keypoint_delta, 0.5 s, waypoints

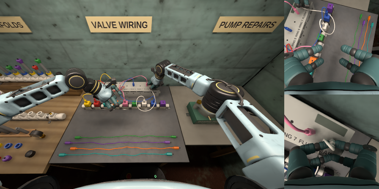R 94 511 531, -12 95 27, 89 -2 46, 5, tips 18 -9 105, 19 12 107, -19 5 106, -19 -4 106. L -116 401 309, 57 81 16, 27 0 -96, 38, tips 19 27 111, 19 -27 111, -19 -27 111, -19 27 111. Base. Head 0 49. Camera 590, 0 75 66, 100 0 0

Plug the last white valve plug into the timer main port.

R500518500505501501496501496t500515487i500477477m500480478r500520477 L500500501501500495499501504t500501500i500499500m500500500r500500500 B500500500
